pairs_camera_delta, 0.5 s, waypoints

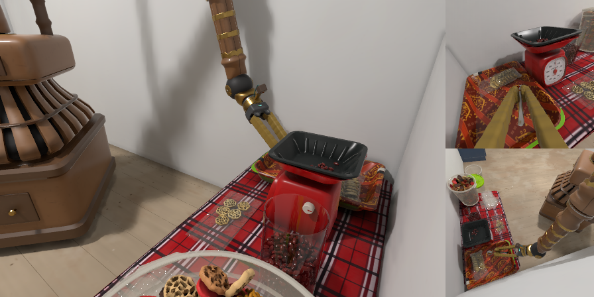R 210 34 753, 48 79 -38, -83 25 -50, 5. Camera 426, -1 -90 -43

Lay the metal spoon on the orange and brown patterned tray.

position x=+1 y=+28 z=+12 rotation rx=-0.4 ry=+0.5 rz=-0.2 grip=-5
